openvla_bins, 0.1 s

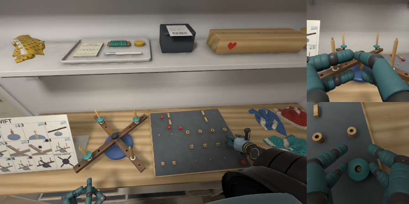R 460 212 736, 7 -5 100, 99 7 -7, 31, tips 19 -24 131, 19 23 131, -19 26 132, -19 -25 132. L -233 292 458, 3 -82 57, 100 2 -2, 0, tips 1 0 133, 19 -13 105, -19 -13 106, -19 13 105. Base. Head -24 46. Camera 724, 0 -70 -72

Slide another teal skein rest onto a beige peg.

122 123 124 128 123 122 71 128 128 128 128 128 128 128 127 128 128 128 128 128 128 128 128 128 128 1 128 128 128 128 128 128 128 128 128 128 128 128 128 128 128 128 128
